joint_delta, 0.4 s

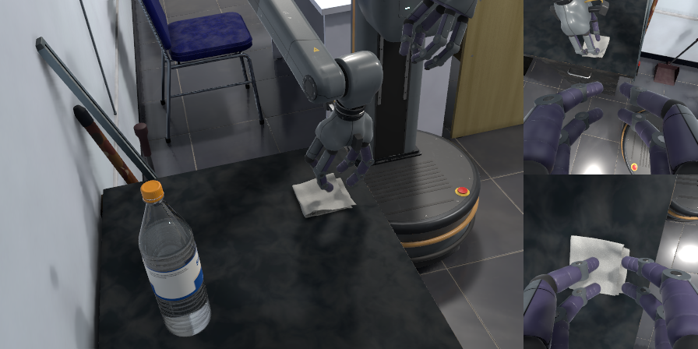R joints -39 129 19 90 -63 76 95, 573 -407 55, -14 -12 -98, -17 98 -9, 31, tips 22 -25 176, 22 25 176, -22 26 176, -22 -26 176. L joints 98 32 -79 110 -80 66 -88, 446 -173 239, 12 -57 -82, -98 -20 0, 23, tips 22 21 176, 22 -21 176, -22 -21 176, -22 21 176. Torso joints 428. Camera 1479 -692 817, -78 11 -62, 21 97 -10

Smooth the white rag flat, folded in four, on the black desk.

R495503494490536495640501t500500500i500500500m500500500r500500500 L499501499501499499500499t500500500i500500500m500500500r500500500 T501
